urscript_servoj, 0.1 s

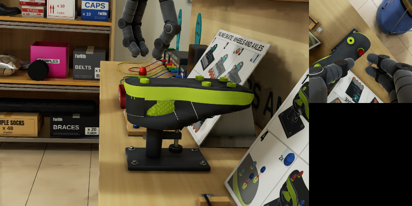R joints 157 27 -122 113 -71 55 33, 577 -112 250, -1 0 -100, -71 71 0, 24, tips 0 -24 176, 15 23 178, -15 22 178. Torso joints 327. Base. Camera 473 -968 359, 14 96 -26, 99 -13 7
servoj([2.7476, 0.4636, -2.1341, 1.9757, -1.2420, 0.9563, 0.5780])
rq_move(214)
set_thumb([0.000, -0.024, 0.176])
set_index([0.015, 0.023, 0.178])
set_middle([-0.015, 0.022, 0.178])
set_torso([0.327])
set_base([0.000, 0.000, 0.0000])

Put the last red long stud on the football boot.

servoj([2.7614, 0.4374, -2.1513, 1.9549, -1.2197, 0.9765, 0.4157])
rq_move(215)
set_base([0.000, 0.000, -0.0002])
